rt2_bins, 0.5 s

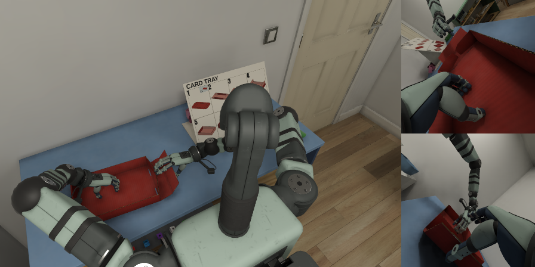R 443 10 79, 7 68 -73, 7 73 69, 81, tips 12 -8 104, 18 87 105, 3 88 106, -10 88 103. L 518 232 14, 1 -2 -100, -4 100 -2, 50, tips 13 -7 105, 17 -69 105, 3 -70 105, -11 -70 102. Base. Camera -152 192 911, 62 -34 -71, -48 -88 0

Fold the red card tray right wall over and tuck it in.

0 152 146 112 145 127 127 0 128 128 128 128 128 128 128 128 128 128 128 128 128 128 128 128 128 128 147 128 127 128 128 128 128 128 128 128 128 128 128 128 128 128
